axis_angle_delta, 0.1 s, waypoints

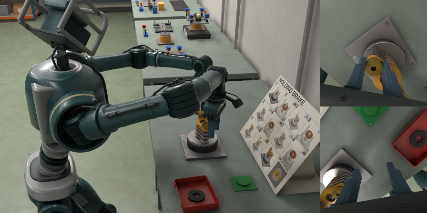R 500 -166 183, 1 1 -100, -68 -74 -1, 47. L 546 50 136, 1 0 -100, 48 -88 0, 28. Base. Camera -27 -1226 883, 27 85 -46, 95 -31 -1

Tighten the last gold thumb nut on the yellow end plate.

right position: 0.0 0.0 -0.2; rotation: -0.29 0.14 -0.95 0.8
left rotation: 0.01 0.00 -1.00 27.0; gripper: 0.0
base: 0.0 0.0 0.0
